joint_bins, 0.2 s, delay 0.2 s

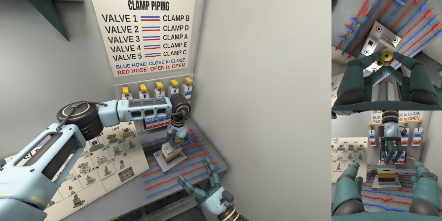R joints -38 37 -22 134 10 9 92, 357 -65 1011, 77 64 7, 64 -77 0, 112, tips 19 -66 131, 19 66 131, -19 66 131, -19 -66 131. L joints 88 17 -91 86 -92 88 -39, 479 18 1006, 0 0 -100, -30 -95 0, 20, tips 18 18 130, 19 -18 131, -19 -5 131, -19 6 131. Torso joints 759. Base. Camera 137 13 1471, 77 12 -62, 16 -99 0

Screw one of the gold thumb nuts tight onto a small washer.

128 128 128 128 128 128 128 255 128 128 128 128 128 128 128 128 128 128 128 128 128 129 128 128 128 128 84 1 128 128 128 128 128 128 128 128 128 128 128 128 128 128 128 128
